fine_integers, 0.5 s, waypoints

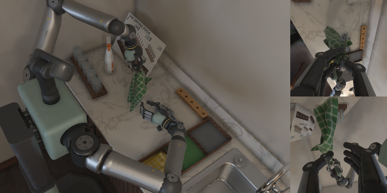R 494 -83 1157, -11 99 -8, -99 -11 1, 26, tips 0 -22 145, 23 21 147, 0 21 146, -23 21 147. L 534 64 1285, 21 -14 -97, 94 -24 24, 0, tips 0 3 144, 23 5 144, 0 -12 149, -23 4 144. Base. Camera -118 -777 2320, 42 49 -76, 81 -58 8
49384,-8253,115701,-13466,12179,12518,2553,0,-2244,14463,2303,2112,14652,0,2078,14645,-2303,2081,14653,53411,6387,128507,22994,17659,1163,0,0,256,14353,2303,503,14392,0,-1174,14907,-2303,400,14426,0,0,0

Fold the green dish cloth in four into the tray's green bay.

50142,-8667,117156,-13466,12179,12516,2581,0,-2287,14474,2303,2052,14694,0,2134,14660,-2303,2131,14665,53563,6646,128562,25763,13603,2022,7,0,-556,13935,2303,450,14452,0,45,14434,-2303,411,14369,0,6,3
